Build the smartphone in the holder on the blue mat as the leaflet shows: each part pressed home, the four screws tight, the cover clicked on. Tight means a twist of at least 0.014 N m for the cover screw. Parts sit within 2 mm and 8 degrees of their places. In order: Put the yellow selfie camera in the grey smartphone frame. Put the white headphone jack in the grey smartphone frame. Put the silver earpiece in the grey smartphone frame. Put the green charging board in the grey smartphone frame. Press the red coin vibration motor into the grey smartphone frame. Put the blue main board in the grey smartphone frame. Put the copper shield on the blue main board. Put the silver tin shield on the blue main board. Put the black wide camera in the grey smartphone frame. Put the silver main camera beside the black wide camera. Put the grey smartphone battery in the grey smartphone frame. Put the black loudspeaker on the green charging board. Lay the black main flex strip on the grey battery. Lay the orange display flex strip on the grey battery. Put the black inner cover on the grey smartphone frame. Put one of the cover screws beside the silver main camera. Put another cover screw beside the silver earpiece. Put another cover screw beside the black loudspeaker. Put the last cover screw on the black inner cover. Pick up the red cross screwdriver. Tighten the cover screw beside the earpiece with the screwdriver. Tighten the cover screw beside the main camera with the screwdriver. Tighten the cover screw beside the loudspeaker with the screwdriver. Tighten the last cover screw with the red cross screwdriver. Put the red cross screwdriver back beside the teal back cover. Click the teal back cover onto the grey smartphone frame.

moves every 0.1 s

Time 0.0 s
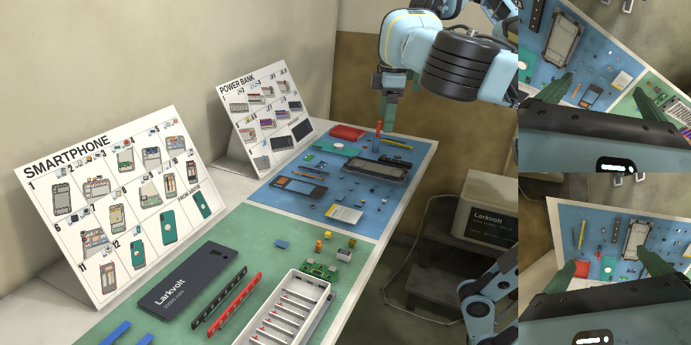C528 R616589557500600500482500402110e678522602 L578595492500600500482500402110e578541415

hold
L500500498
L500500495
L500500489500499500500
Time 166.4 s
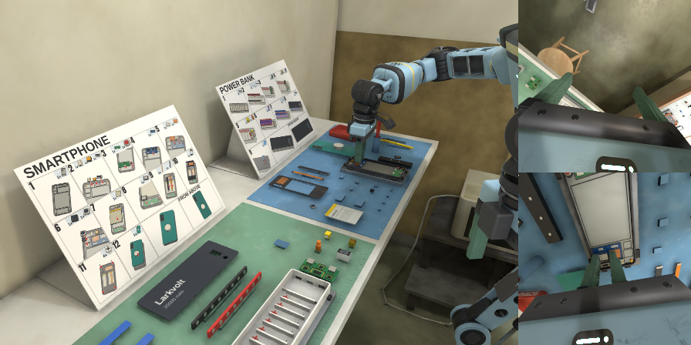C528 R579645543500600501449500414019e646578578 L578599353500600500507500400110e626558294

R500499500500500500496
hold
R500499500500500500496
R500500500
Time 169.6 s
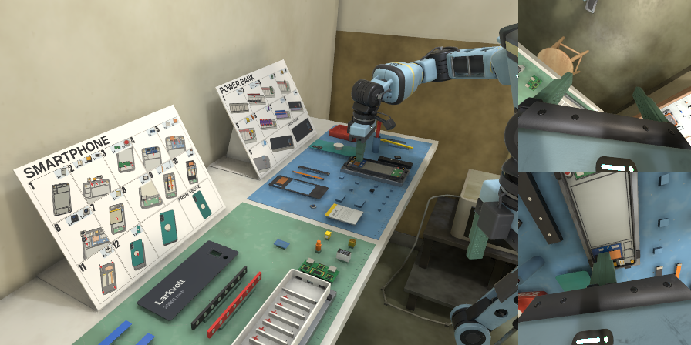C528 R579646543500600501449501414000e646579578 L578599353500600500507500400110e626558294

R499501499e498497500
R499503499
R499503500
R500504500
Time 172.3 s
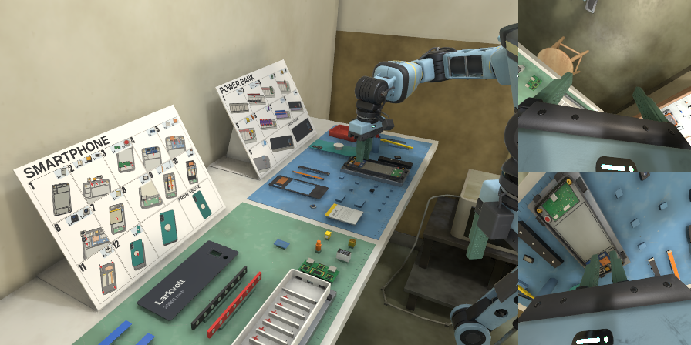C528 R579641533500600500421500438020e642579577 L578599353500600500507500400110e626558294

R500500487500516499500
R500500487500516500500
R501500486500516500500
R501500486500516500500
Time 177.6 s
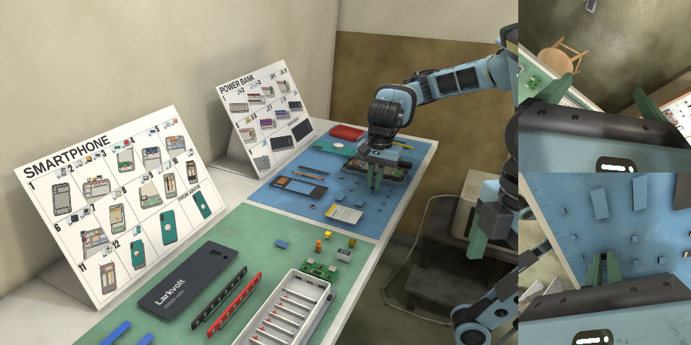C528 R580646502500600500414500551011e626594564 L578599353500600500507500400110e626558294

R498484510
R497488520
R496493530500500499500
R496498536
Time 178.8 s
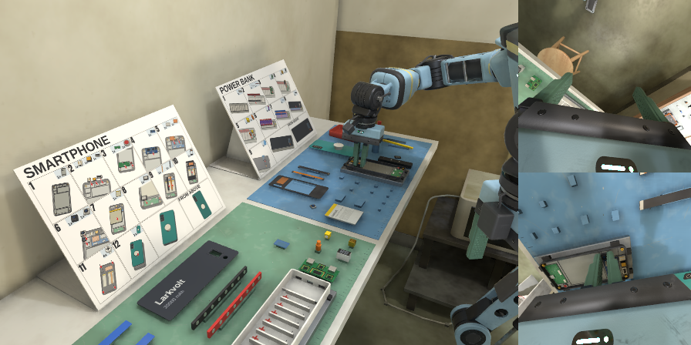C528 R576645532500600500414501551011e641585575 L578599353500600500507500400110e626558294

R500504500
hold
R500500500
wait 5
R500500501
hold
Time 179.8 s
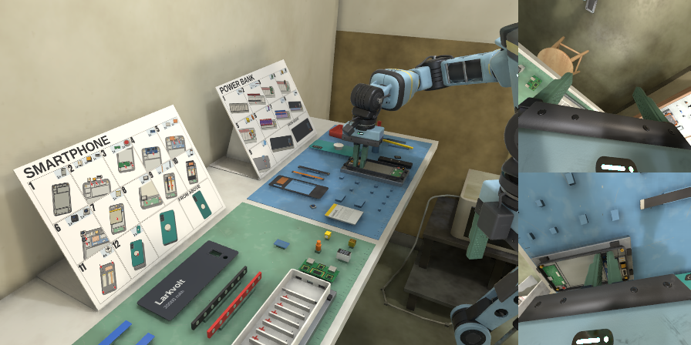C528 R576646533500600500414500551011e641585575 L578599353500600500507500400110e626558294

hold
hold
R499500500
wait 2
R499501500
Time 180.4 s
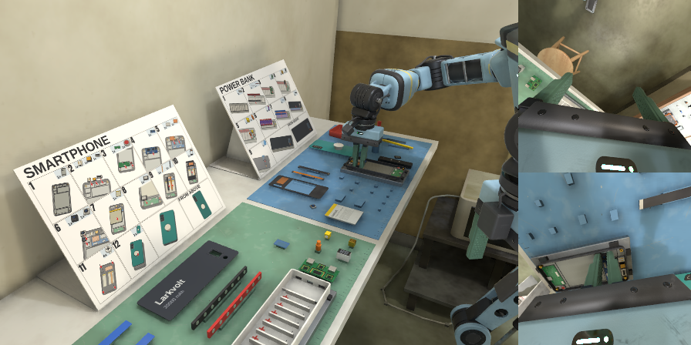C528 R576646533501600500414500551011e641585575 L578599353500600500507500400110e626558294

hold
hold
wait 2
R500499499
hold
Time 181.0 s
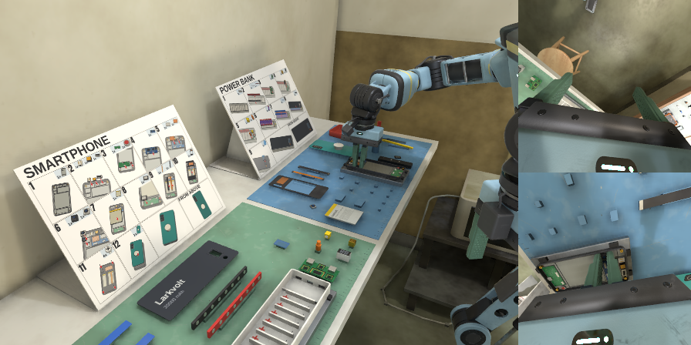C528 R576646533500600500414500551011e640585574 L578599353500600500507500400110e626558294

hold
R501500500
hold
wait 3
R500501500
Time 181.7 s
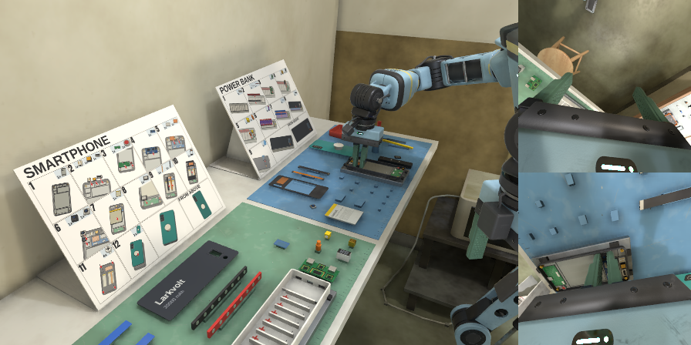C528 R576646533500600500414500551011e640585575 L578599353500600500507500400110e626558294

R500502500
R500502500
hold
R499502500
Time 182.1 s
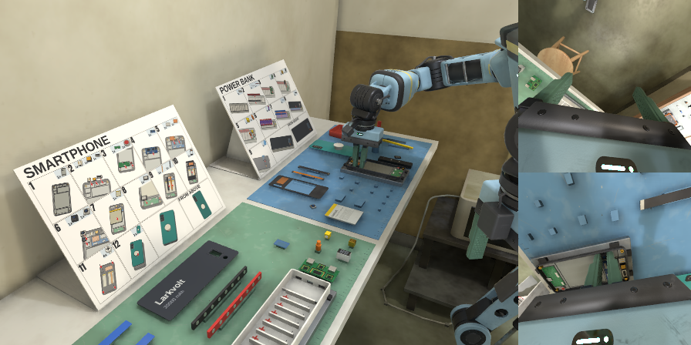C528 R576646533500600500414500551011e640585574 L578599353500600500507500400110e626558294

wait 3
R500502500500500500497
hold
R500503500
R500504500
R500505501
hold
R500506501
hold
hold
R500505501
R500504501
R500503501
R500502501
R500501500
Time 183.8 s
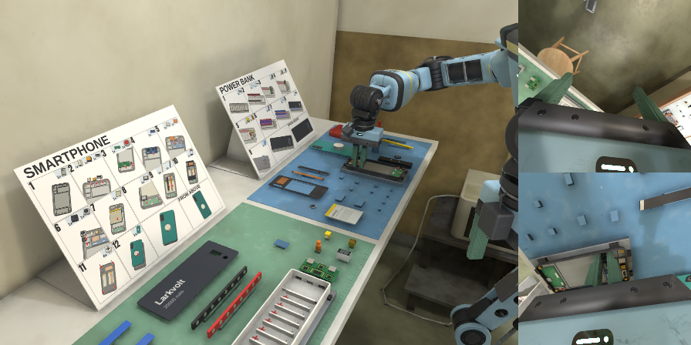C528 R576646533500600500414500551010e640585574 L578599353500600500507500400110e626558294

R500500500
hold
R500499500
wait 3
R500500500
R500501500500500500505
hold
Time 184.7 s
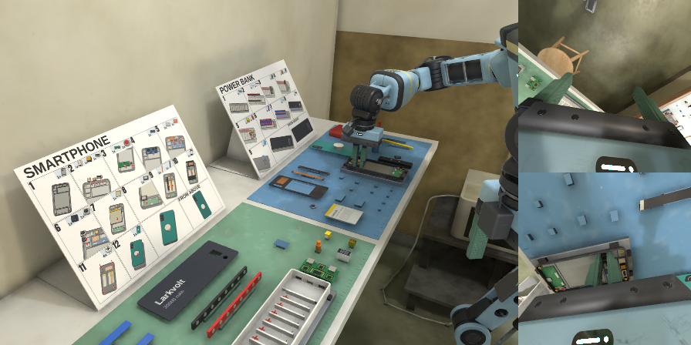C528 R576646533500600500414500551014e640585574 L578599353500600500507500400110e626558294

hold
hold
hold
R501499500
hold
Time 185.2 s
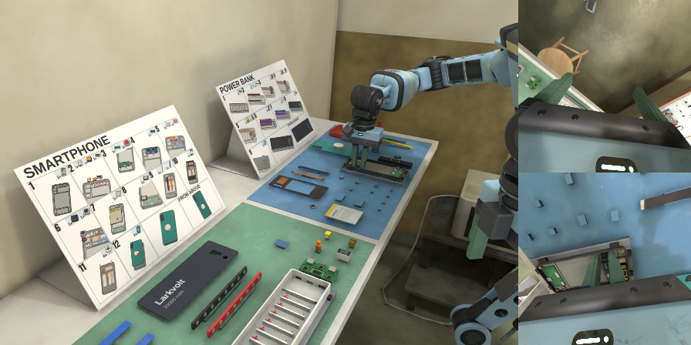C528 R576646533500600500414500551015e641585574 L578599353500600500507500400110e626558294

hold
hold
R500497500
R500494500
R498490498
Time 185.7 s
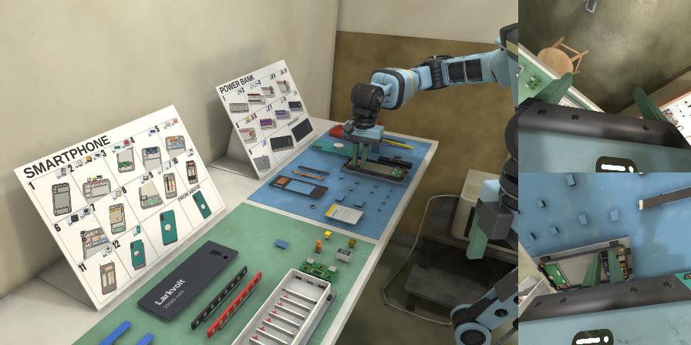C528 R576644533500600500414500551015e641585575 L578599353500600500507500400110e626558294

R495488495
R489490487500495500500
R484495480500490500509e477502489
R480499474500486500500
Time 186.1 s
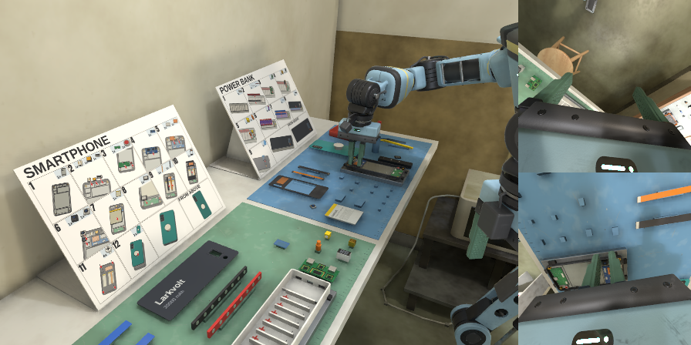C528 R571641526500600500410500543023e635585572 L578599353500600500507500400110e626558294

R477500472500484500500
R476501472500483500500
R475501472500483500500
R475500471500483500500
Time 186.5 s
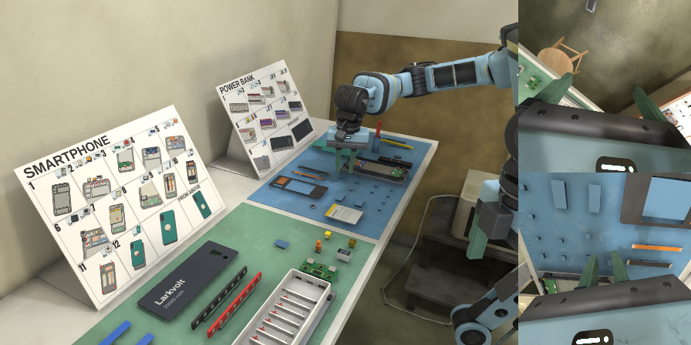C528 R560641514501600500402501518024e621588563 L578599353500600500507500400110e626558294

R475498471500483500500
R476499471500483500500
R476500470500483501500
R475500471500483501500
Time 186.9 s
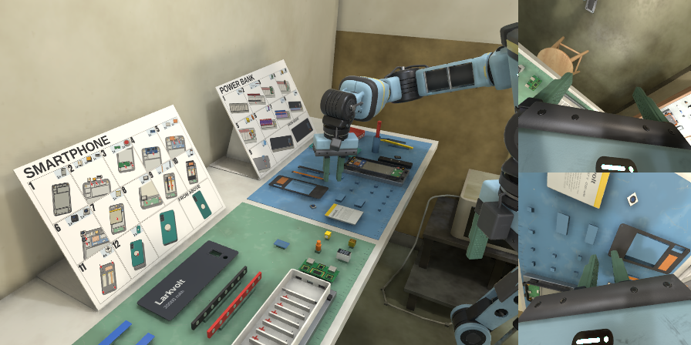C528 R549641501501600500400501492024e609588552 L578599353500600500507500400110e626558294

R475500471500483501500
R475499471500483500500
R477500472500484500500
R479505475500488501500
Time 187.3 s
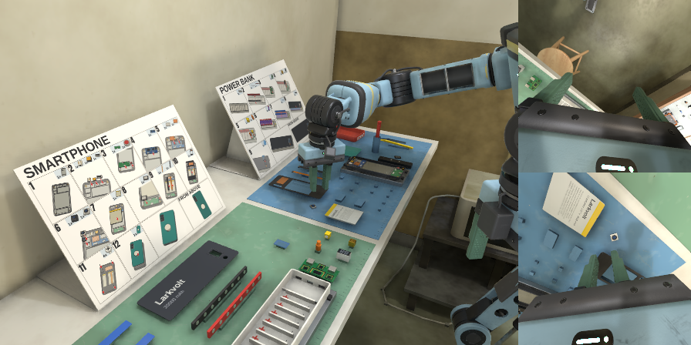C528 R538641488501600500405501468024e598587539 L578599353500600500507500400110e626558294

R483511481500493501500
R490515489
R497516496500499500500
R500513500
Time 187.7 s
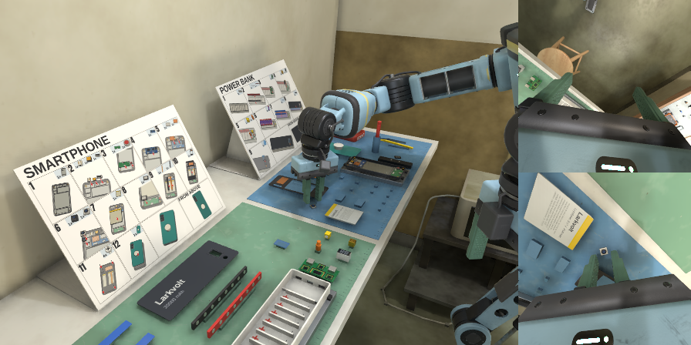C528 R535647484501600501407501464024e595588531 L578599353500600500507500400110e626558294

R500507500
R500503500
hold
hold
R500501500
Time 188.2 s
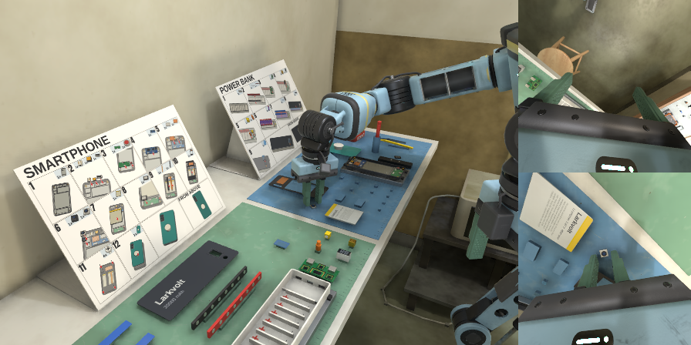C528 R535649484500600501407501464024e596589531 L578599353500600500507500400110e626558294

hold
R500502500
R500502500
R500503499
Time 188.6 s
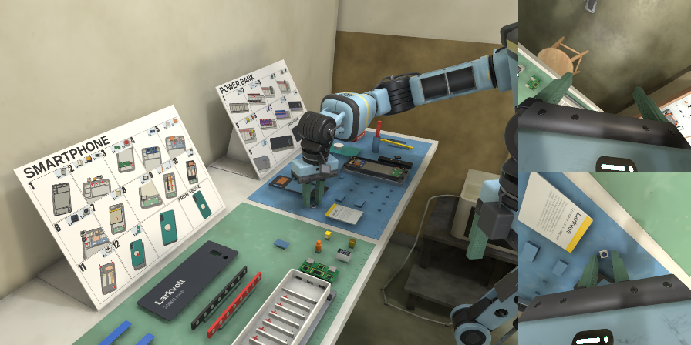C528 R535649484500600501407501464024e596589531 L578599353500600500507500400110e626558294

R500503499500500501500
R501503500
hold
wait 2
R500501500
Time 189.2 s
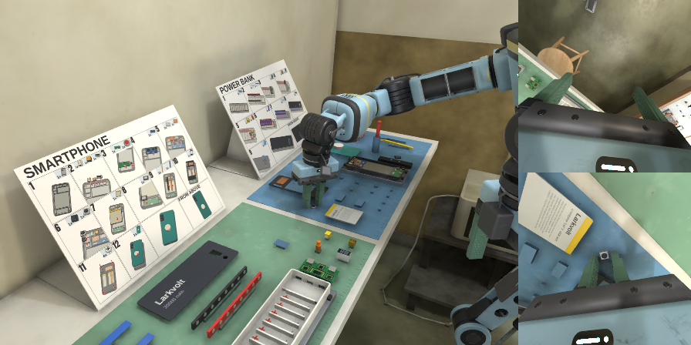C528 R535650484499600501407500464024e596590531 L578599353500600500507500400110e626558294

hold
hold
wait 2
R500501500500500500497
hold
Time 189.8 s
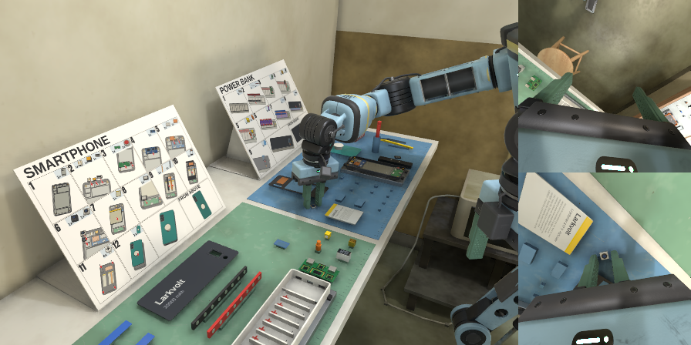C528 R535651484499600501407500464021e596590531 L578599353500600500507500400110e626558294

R500500500500500500497
hold
R500500500500500500497
R500500500
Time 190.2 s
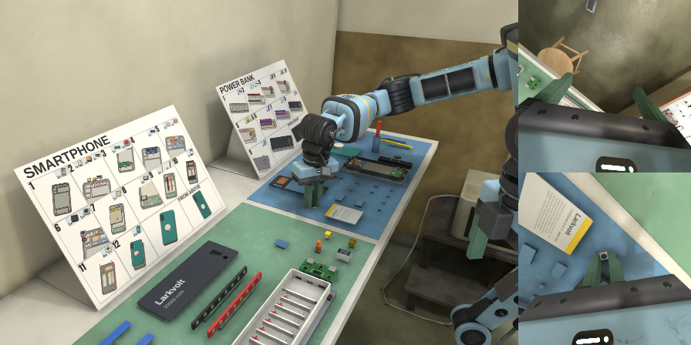C528 R535651484499600501407500464015e596590531 L578599353500600500507500400110e626558294

R500500500500500500497
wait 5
R500497500
R500494500
R499488499
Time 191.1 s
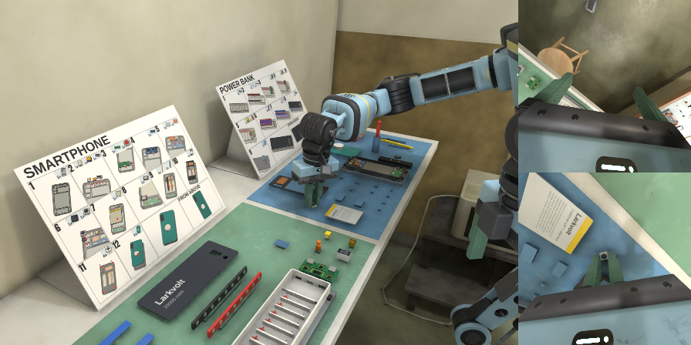C528 R535650484499600501407500464014e596589532 L578599353500600500507500400110e626558294

R500484500500501500500
R504480506500505500500
R509481513500510500500
R515487521500514500500
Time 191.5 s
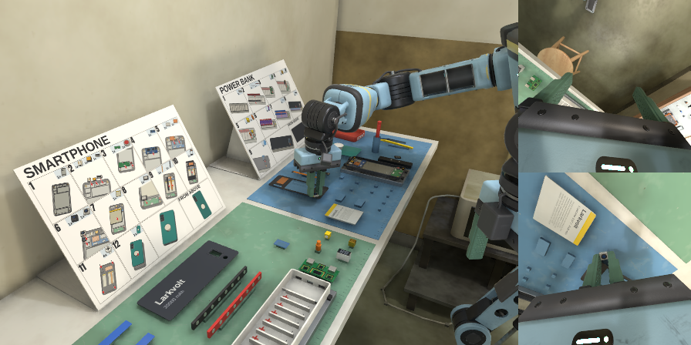C528 R537642487499600501404499471014e597587536 L578599353500600500507500400110e626558294

R521496528500516499500
R523500531500517499500
R522500531500517500500
R522500532500517500500
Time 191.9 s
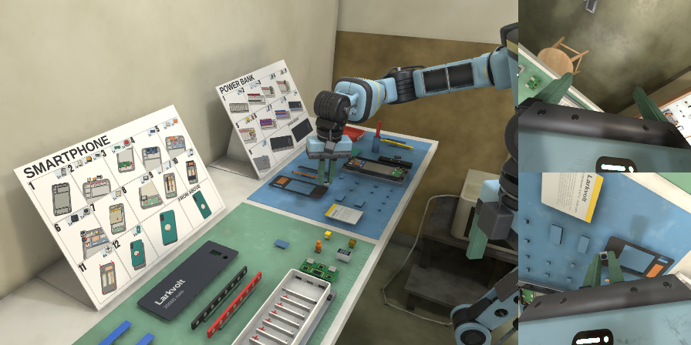C528 R546640499499600501400499496014e606587549 L578599353500600500507500400110e626558294

R523501532500517499500
R523501531500517499500
R524501531500517500500
R523500531500517500500
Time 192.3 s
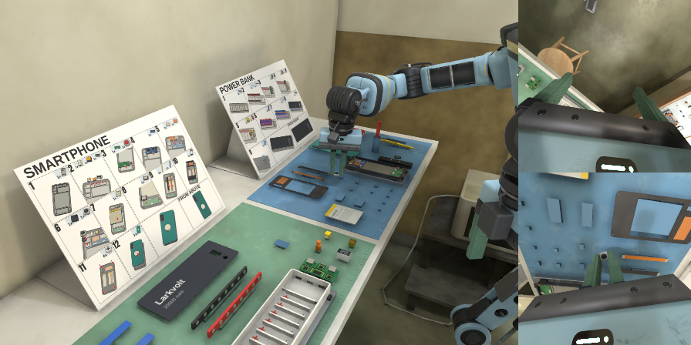C528 R556641513500600501402500522014e617587561 L578599353500600500507500400110e626558294

R523501531500517499500
R522500530500517499500
R522500530500516500500
R520500529500512500500
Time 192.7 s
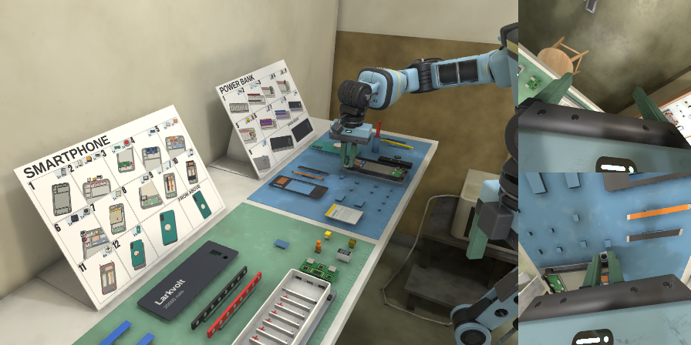C528 R566641527500600501411500546014e630585570 L578599353500600500507500400110e626558294

R518501526500507500500
R513505518500503499500
R508509511
R504509505
